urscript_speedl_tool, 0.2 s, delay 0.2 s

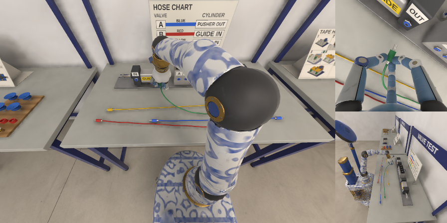R -36 413 499, -7 94 33, 99 3 11, 8, tips 0 -18 146, 6 7 144, -6 6 143. Base. Head 0 53. Camera 505, 0 79 61, 100 0 0

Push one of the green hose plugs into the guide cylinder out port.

speedl(in_tool([0.061, -0.003, 0.074, -0.09, 0.04, 0.24]), a=5)
rq_move(255)
set_thumb([0.000, 0.000, 0.000])
set_index([0.000, 0.000, 0.000])
set_middle([0.000, 0.000, 0.000])
set_base([0.000, 0.000, 0.00])
set_head([0.00, 0.00])
